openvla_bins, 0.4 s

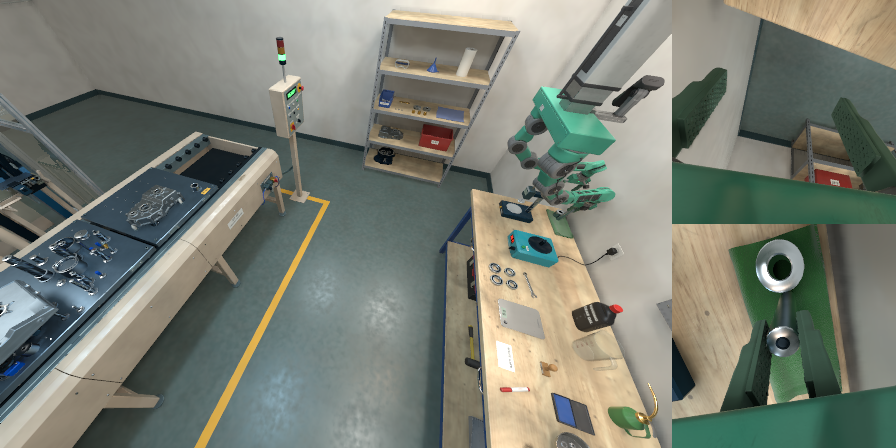R 1748 -98 1672, 6 39 92, 95 27 -18, 24. L 1767 -271 1729, 2 47 88, -97 -21 14, 104. Base. Camera 1299, 3 -63 -78

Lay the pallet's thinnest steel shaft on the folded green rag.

123 142 120 125 127 128 49 128 128 128 128 128 128 254 128 128 128
